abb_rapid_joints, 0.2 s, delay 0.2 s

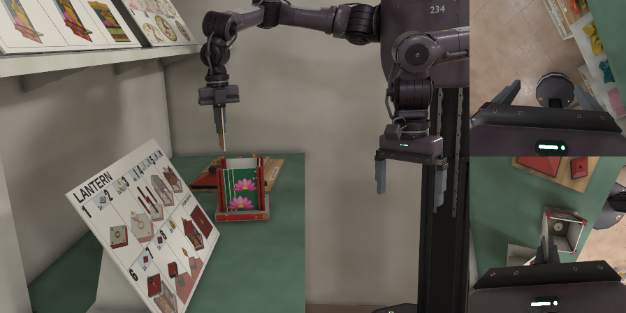R joints 115 57 -123 82 -79 15 56, 523 -405 247, 1 1 -100, -84 54 0, 2. L joints 83 33 -92 89 -84 -6 146, 503 144 159, 0 0 -100, 0 -100 0, 110. Torso joints 829. Base. Camera 1336 541 479, -65 -72 -25, -73 68 -7
T_ROB_R: MoveAbsJ [114.8,57.1,-123.1,82.3,-79.0,14.8,55.8], vmax, fine, tool0;
T_ROB_R: g_MoveTo 2.4;
T_ROB_L: MoveAbsJ [83.1,33.3,-92.2,89.0,-83.8,-5.8,145.5], vmax, fine, tool0;
T_ROB_L: g_MoveTo 110.0;
Set_torso [829.2];
Set_base [0.0,0.0,0.0];

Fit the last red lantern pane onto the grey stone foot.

T_ROB_R: MoveAbsJ [110.8,54.2,-121.2,79.3,-77.4,14.1,67.7], vmax, fine, tool0;
T_ROB_R: g_MoveTo 0.4;
T_ROB_L: MoveAbsJ [83.1,33.4,-92.2,89.1,-83.8,-5.8,145.6], vmax, fine, tool0;
